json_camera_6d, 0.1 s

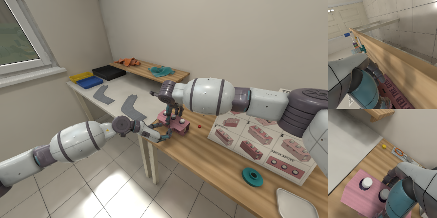R 58 60 743, -7 84 53, 60 -39 70, 83, tips 22 7 154, 30 110 155, 6 110 155. L 0 118 702, 59 -18 79, -70 -60 39, 42, tips 21 -27 153, 30 -89 155, 5 -89 155. Base. Head 9 38. Camera 582, 0 -79 -61
{"right": {"position": [0.058, 0.060, 0.743], "rotation": [-0.796, -0.369, 0.480, 0.601, -0.387, 0.699], "gripper": 0.083, "thumb": [0.022, 0.007, 0.154], "index": [0.030, 0.110, 0.155], "middle": [0.006, 0.110, 0.155]}, "left": {"position": [0.000, 0.118, 0.702], "rotation": [-0.404, 0.777, 0.483, -0.698, -0.603, 0.386], "gripper": 0.042, "thumb": [0.021, -0.027, 0.153], "index": [0.030, -0.089, 0.155], "middle": [0.005, -0.089, 0.155]}, "base": [0.000, 0.000, 0.000], "head": [0.152, 0.661]}

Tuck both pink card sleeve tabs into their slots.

{"right": {"position": [0.058, 0.060, 0.745], "rotation": [-0.796, -0.368, 0.481, 0.602, -0.391, 0.697], "gripper": 0.066, "thumb": [0.022, 0.015, 0.154], "index": [0.030, 0.105, 0.155], "middle": [0.006, 0.107, 0.155]}, "left": {"position": [0.003, 0.113, 0.700], "rotation": [-0.403, 0.777, 0.483, -0.698, -0.603, 0.387], "gripper": 0.042, "thumb": [0.021, -0.027, 0.153], "index": [0.030, -0.089, 0.154], "middle": [0.006, -0.089, 0.155]}, "base": [0.000, 0.000, 0.000], "head": [0.149, 0.661]}
